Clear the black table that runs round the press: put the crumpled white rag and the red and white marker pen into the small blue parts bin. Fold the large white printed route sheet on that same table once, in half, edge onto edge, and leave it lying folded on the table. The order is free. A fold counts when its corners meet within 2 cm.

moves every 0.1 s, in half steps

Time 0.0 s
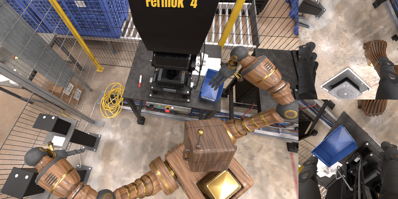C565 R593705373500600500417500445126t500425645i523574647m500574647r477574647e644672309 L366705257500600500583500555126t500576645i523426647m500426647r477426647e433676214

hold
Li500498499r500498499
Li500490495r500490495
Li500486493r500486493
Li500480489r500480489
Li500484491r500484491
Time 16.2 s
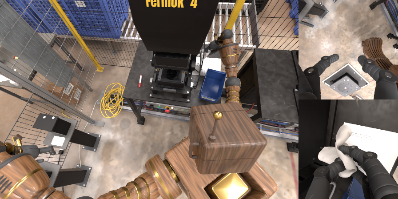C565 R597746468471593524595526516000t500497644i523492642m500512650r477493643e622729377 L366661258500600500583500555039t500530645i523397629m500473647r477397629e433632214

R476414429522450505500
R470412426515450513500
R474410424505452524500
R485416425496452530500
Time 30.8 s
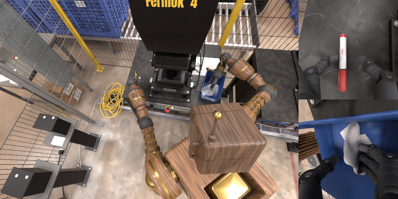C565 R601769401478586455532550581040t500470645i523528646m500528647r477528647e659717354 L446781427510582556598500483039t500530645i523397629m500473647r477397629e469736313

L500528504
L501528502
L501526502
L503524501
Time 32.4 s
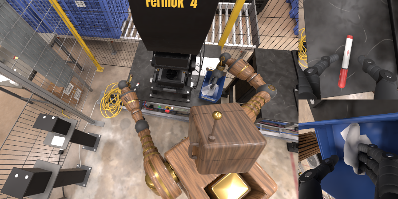C565 R600769401478587455531550581040t500470645i523528646m500528647r477528647e658716354 L435778410518588544593499462040t500530645i523397629m500472647r477397629e462739309

L485520472494510501500
L494528487
L497530495498502501500
L499528498
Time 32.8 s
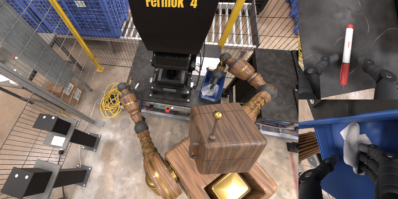C565 R601769401478586455532550581040t500470645i523528646m500528647r477528647e659716354 L434784408520589541591499459040t500530645i523397629m500472647r477397629e460741307

L499522498
L499514498
L499504498
hold
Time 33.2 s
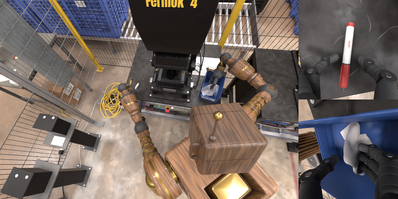C565 R601769401478587455532550581040t500470645i523528646m500528647r477528647e659716354 L434786408519589541591499459039t500530645i523397629m500473647r477397629e460741307

L499504498m500499500
Lt500495500m500504500
Lm500505500
hold
Lt500494500m500505500
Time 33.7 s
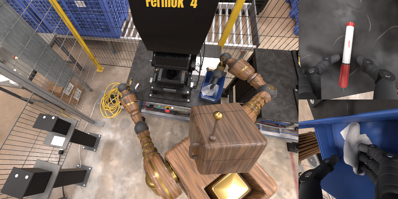C565 R601769401478587455531550581040t500470645i523528646m500528647r477528647e659716354 L434786408520589541591499459033t500527645i523397629m500476647r477397629e460741307

Lm500505500
Lt500494500m500505500
Lt500494500m500505500
Lt500494500m500505500
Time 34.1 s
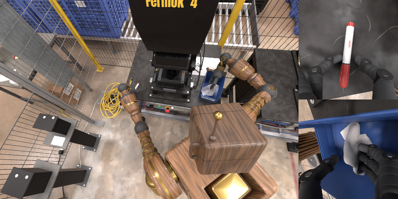C565 R601769401478587455531550581040t500470645i523528646m500528647r477528647e659716354 L434786408520589541591499459024t500523645i523397629m500481647r477397629e460741307

Lt500494500m500505500
Lt500494500m500505500
Lt500494500m500505500
L498506501t500494499m500505500
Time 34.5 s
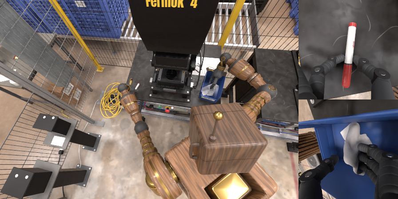C565 R601769401478587455531550581040t500470645i523528646m500528647r477528647e658716354 L434786408520589541591499459014t500518646i523397629m500486647r477397629e460741307

Lt500497499m500504499
R500498500 L499506498t500492497i500504503m500511495r500504503
Lt500488495i500506505m500518491r500506505
L500506500t500487494i500506505m500520490r500506505
